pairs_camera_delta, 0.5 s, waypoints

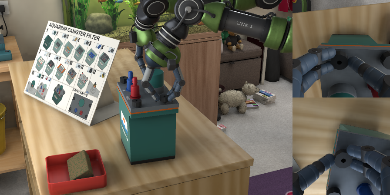R 6 -74 1317, 11 94 31, 51 22 -83, 18, tips 0 -17 143, 12 16 146, -12 19 146. L 46 -6 1157, 3 90 43, -99 10 -13, 18, tips 0 18 144, 12 -16 145, -12 -17 146. Base. Camera 672, -2 -92 -40

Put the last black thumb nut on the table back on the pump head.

R: position x=-2 y=+1 z=-2 rotation rx=-4.4 ry=-40.2 rz=-14.8 grip=+17 thumb thumb_x=+0 thumb_y=-9 thumb_z=+2 index index_x=+0 index_y=+9 index_z=+1 middle middle_x=+0 middle_y=+5 middle_z=+1 | L: position x=+0 y=+3 z=-1 rotation rx=+3.5 ry=-50.0 rz=-25.5 grip=+17 thumb thumb_x=+0 thumb_y=+7 thumb_z=+1 index index_x=+0 index_y=-9 index_z=+1 middle middle_x=+0 middle_y=-8 middle_z=+0 | base forward=+0 left=+0 turn_left=+0.0
